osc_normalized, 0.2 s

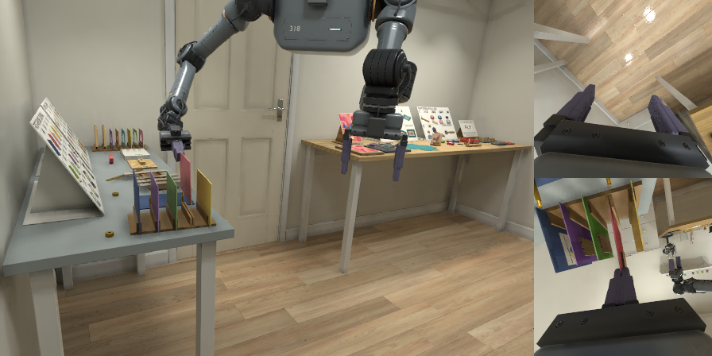R 403 -321 164, 72 63 -30, -65 76 3, 1. L 565 233 227, 0 0 -100, 0 100 0, 94. Base. Camera 1318 238 397, -92 -28 -27, -31 95 6

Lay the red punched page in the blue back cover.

[-0.100, -0.079, 0.055, 0.120, -0.005, -0.111, 1.00, 0.000, 0.000, 0.000, 0.000, 0.000, 0.000, -1.00, 0.000, 0.000, 0.000]
